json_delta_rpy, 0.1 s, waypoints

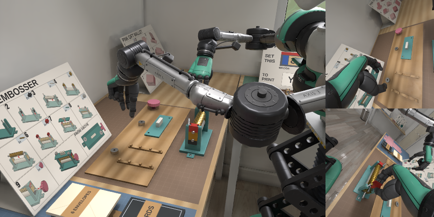R 412 -137 890, 1 2 -100, 22 97 2, 13, tips 15 32 124, 23 60 125, 6 61 125, -10 42 56, -22 42 51. L 639 59 915, 0 0 -100, -50 87 0, 40, tips 15 -19 124, 23 -74 125, 6 -74 125, -10 -40 66, -21 -39 60. Base. Camera 459 859 1295, 9 -90 -42, -99 -10 1

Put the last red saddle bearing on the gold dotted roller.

{"right": {"position": {"x": -0.8, "y": 0.3, "z": -12.2}, "rotation": {"roll": -1.3, "pitch": 0.6, "yaw": 0.4}, "grip": 0.00, "thumb": {"thumb_x": 2.9, "thumb_y": 27.1, "thumb_z": -11.4}, "index": {"index_x": -2.3, "index_y": -13.9, "index_z": -5.2}, "middle": {"middle_x": -0.8, "middle_y": -13.6, "middle_z": -6.1}, "ring": {"ring_x": -0.1, "ring_y": 0.2, "ring_z": -0.1}, "little": {"little_x": 0.6, "little_y": -0.5, "little_z": 0.3}}, "left": {"position": {"x": -0.4, "y": -0.1, "z": 0.5}, "grip": 0.41, "thumb": {"thumb_x": 0.0, "thumb_y": -0.6, "thumb_z": 0.1}, "index": {"index_x": -0.2, "index_y": 0.4, "index_z": -0.1}, "middle": {"middle_x": 0.0, "middle_y": 0.7, "middle_z": 0.0}, "ring": {"ring_x": 0.0, "ring_y": -0.1, "ring_z": -0.6}, "little": {"little_x": -0.8, "little_y": -0.7, "little_z": -0.5}}, "base": {"forward": 0.0, "left": -0.3, "turn_left": 0.0}}
